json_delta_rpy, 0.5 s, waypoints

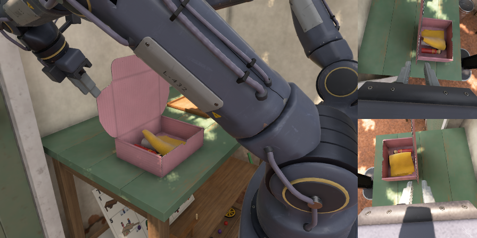R 569 -168 230, 0 56 -83, 100 0 0, 20. L 570 165 227, -1 -56 -83, -100 0 1, 30. Base. Camera 37 538 427, 53 -74 -41, -82 -58 0

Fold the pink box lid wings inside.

{"right": {"position": {"x": -0.3, "y": 25.3, "z": -34.1}, "rotation": {"roll": -6.0, "pitch": 0.0, "yaw": 0.1}, "grip": 0.09}, "left": {"position": {"x": -0.1, "y": -26.6, "z": -33.1}, "rotation": {"roll": 5.9, "pitch": -0.3, "yaw": 0.0}, "grip": 0.08}}
